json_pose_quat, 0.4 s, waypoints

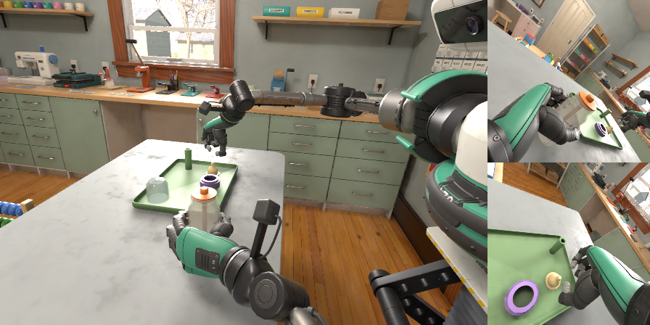R 620 -330 872, 0 0 -100, 75 -66 0, 17, tips 17 24 107, 17 70 108, 6 44 74, -10 40 66, -21 39 59. L 549 14 883, 23 -96 -18, -97 -23 -2, 49, tips 15 -12 124, 21 -76 125, 4 -76 125, -13 -78 121, -27 -90 109. Base. Camera 423 410 1174, 13 -91 -39, -99 -16 5
{"right": {"position": [0.620, -0.330, 0.872], "rotation": [0.001, 0.910, 0.414, 0.001], "gripper": 0.017, "thumb": [0.017, 0.024, 0.107], "index": [0.017, 0.070, 0.108], "middle": [0.006, 0.044, 0.074], "ring": [-0.010, 0.040, 0.066], "little": [-0.021, 0.039, 0.059]}, "left": {"position": [0.549, 0.014, 0.883], "rotation": [0.391, 0.600, -0.480, 0.506], "gripper": 0.049, "thumb": [0.015, -0.012, 0.124], "index": [0.021, -0.076, 0.125], "middle": [0.004, -0.076, 0.125], "ring": [-0.013, -0.078, 0.121], "little": [-0.027, -0.090, 0.109]}, "base": [0.000, 0.000, 0.000]}

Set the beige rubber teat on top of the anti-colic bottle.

{"right": {"position": [0.623, -0.329, 0.831], "rotation": [0.001, 0.910, 0.415, 0.001], "index": [0.017, 0.070, 0.107], "little": [-0.021, 0.039, 0.060]}, "left": {"position": [0.550, 0.015, 0.881], "rotation": [0.392, 0.602, -0.479, 0.505], "gripper": 0.035, "thumb": [0.012, -0.025, 0.123], "index": [0.021, -0.068, 0.124], "middle": [0.004, -0.071, 0.123], "ring": [-0.013, -0.077, 0.122]}}
